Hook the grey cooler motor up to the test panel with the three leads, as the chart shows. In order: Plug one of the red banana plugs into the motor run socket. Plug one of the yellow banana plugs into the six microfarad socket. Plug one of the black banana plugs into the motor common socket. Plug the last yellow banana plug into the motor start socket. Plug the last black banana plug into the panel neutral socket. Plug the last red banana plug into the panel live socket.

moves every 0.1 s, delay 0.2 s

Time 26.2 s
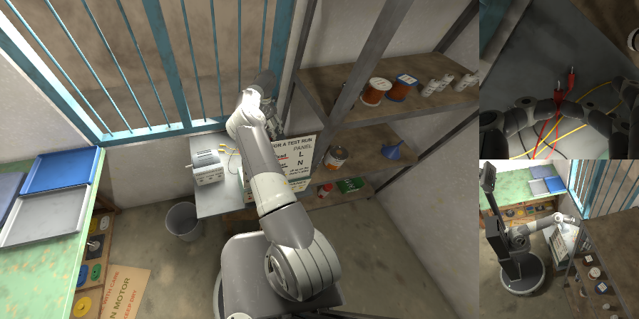C555 R532699447510599490574486434004t500484658i530580681m500511660r470584680e502607360

Ri500495500r500494501
hold
hold
hold
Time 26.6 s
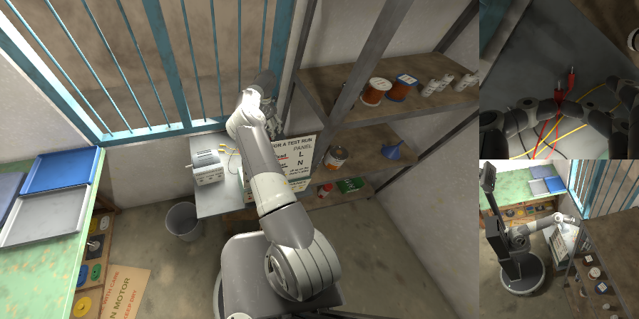C555 R532699447510599490574486434000t500488657i530572681m500512662r470576681e502607360

hold
hold
hold
Ri500511498r500497499
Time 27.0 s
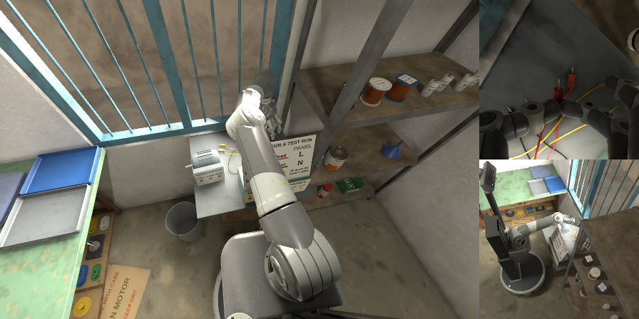C555 R532699447510599490574486434000t500489656i530572681m500511662r470575682e502607360

Ri500517495r500491501
Ri500517495r500490501
Ri500516494r500490501
Ri500512495r500492500
Ri500509496r500494499
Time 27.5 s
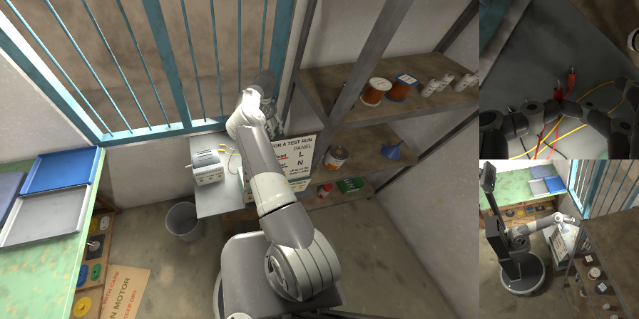C555 R532699447510599490574486434000t500489656i530589677m500511662r470566682e502607360

Ri500507498r500495499
Rr500495499
hold
hold
